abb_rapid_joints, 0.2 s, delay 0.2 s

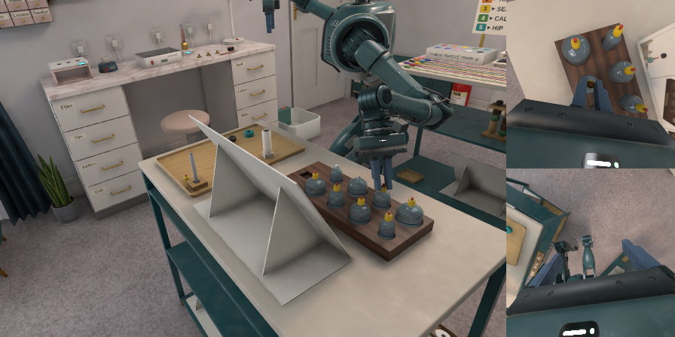R joints 113 52 -77 105 -67 115 -120, 389 -235 337, 0 0 -100, 0 -100 0, 110. L joints -50 27 82 116 -144 99 -125, 25 680 90, -11 47 -88, 98 22 0, 14. Torso joints 335. Base. Camera 185 1397 558, 18 -85 -50, -98 -16 -9
T_ROB_R: MoveAbsJ [112.6,51.8,-77.4,105.4,-66.6,114.5,-119.6], vmax, fine, tool0;
T_ROB_R: g_MoveTo 110.0;
T_ROB_L: MoveAbsJ [-50.4,27.4,81.7,115.8,-143.8,98.9,-125.0], vmax, fine, tool0;
T_ROB_L: g_MoveTo 14.5;
Set_torso [335.1];
Set_base [0.0,0.0,0.0];

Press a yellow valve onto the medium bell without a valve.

T_ROB_L: MoveAbsJ [-50.4,27.4,81.6,115.8,-143.8,98.8,-125.0], vmax, fine, tool0;
T_ROB_L: g_MoveTo 35.1;
Set_base [-0.1,-0.1,0.0];
